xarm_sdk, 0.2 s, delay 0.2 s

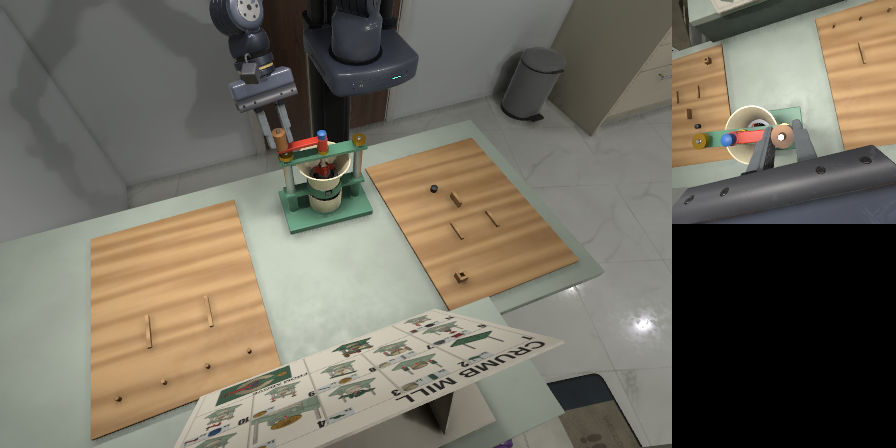R 483 -353 1085, 45 8 -89, 8 -100 -5, 25. Base. Camera 1036 -458 1582, -53 22 -82, 37 93 0
arm.set_servo_cartesian([482.7, -352.6, 1085.4, -176.5, -26.7, 2.8])
arm.set_gripper_position(193)
base.move(0.0, 0.0, 0.0)

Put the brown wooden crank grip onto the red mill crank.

arm.set_servo_cartesian([482.5, -351.2, 1083.0, -176.5, -26.7, 2.8])
arm.set_gripper_position(340)
base.move(0.1, 0.1, 0.0)
